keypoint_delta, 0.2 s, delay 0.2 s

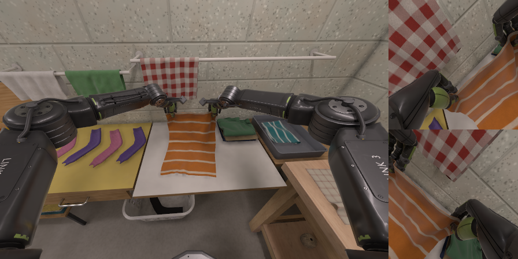R 96 400 588, -3 99 17, -20 -17 97, 0, tips 12 47 120, 22 53 124, 4 57 124, -12 52 122, -27 54 109. L -110 392 587, 2 99 17, -17 17 -97, 0, tips 14 -42 124, 22 -50 126, 3 -48 126, -13 -47 122, -28 -49 110. Base. Head 0 40. Camera 599, 0 65 76, 100 0 0

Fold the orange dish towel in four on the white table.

R499499500t505509496i499493497m500497499r500501500 L500500500499500496500498505t504479490i498513495m501507496r500499500l500500500 B500500500
